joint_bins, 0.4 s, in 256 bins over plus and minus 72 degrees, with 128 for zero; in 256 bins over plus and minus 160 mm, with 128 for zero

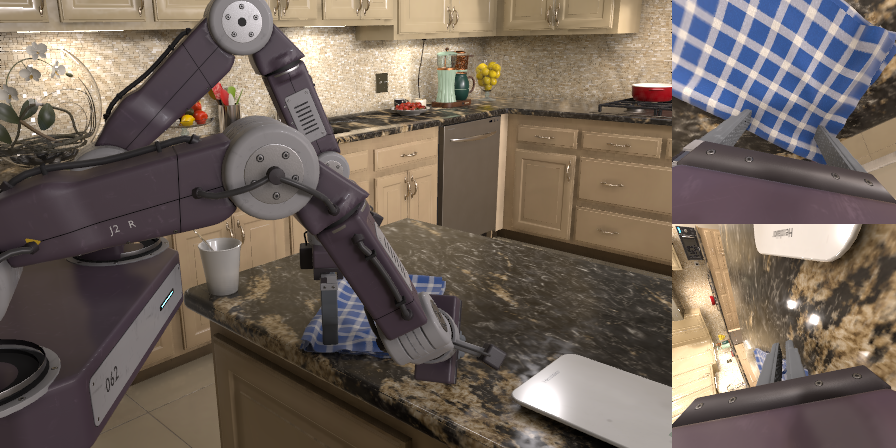R joints -20 69 80 110 44 -60, 557 168 31, 32 80 -50, -13 -49 -86, 9. L joints 19 37 122 0 21 -15, 365 290 17, 0 0 -100, 6 -100 0, 105. Torso joints 739. Camera 409 -694 480, -3 96 -28, 100 2 -3

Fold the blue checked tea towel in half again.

128 128 128 128 128 128 22 128 124 128 128 132 128 243 128
